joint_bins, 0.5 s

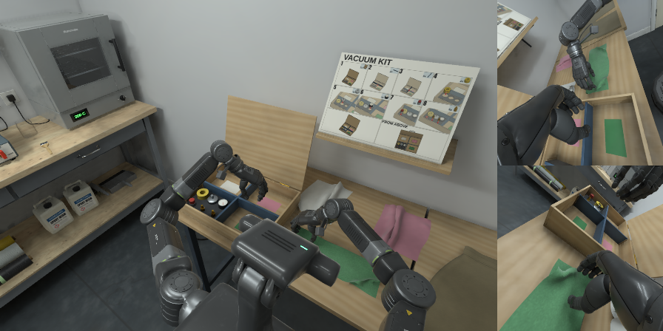R joints 93 2 -84 60 104 -62 -38, 548 133 38, 0 0 -100, -1 100 0, 52, tips 15 14 124, 21 80 125, 4 81 125, -13 80 121, -28 82 109. L joints 84 63 -45 91 105 -90 -32, 498 329 183, -1 0 -100, -47 88 0, 31, tips 15 -23 124, 21 -70 125, 4 -70 126, -13 -71 122, -27 -72 109. Torso joints 187. Base. Camera -95 -133 903, 62 50 -60, 59 -81 -6

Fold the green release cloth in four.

121 128 127 127 124 133 125 138 128 128 128 128 128 128 128 128 128 128 128 128 128 128 128 128 128 128 128 128 128 128 84 128 128 128 128 128 128 128 128 128 128 128 128 128 128 128 128 128 128 128
